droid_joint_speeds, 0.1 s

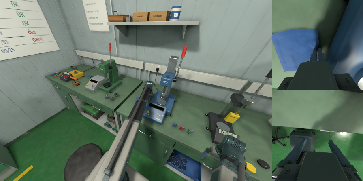R joints 14 2 11 0 -90 -14, 450 -273 14, 0 0 -100, 0 -100 0, 80. L joints 10 165 159 1 -89 12, 765 297 15, 1 -1 -100, 37 -93 1, 5. Torso joints 613. Camera 36 42 730, 70 40 -59, 49 -87 0

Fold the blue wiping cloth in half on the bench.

[0.00, 0.000, 0.000, 0.00, 0.00, 0.00, 0.00, 0.23, -0.009, -0.009, 0.64, 0.06, -0.20, 1.00, -0.003]
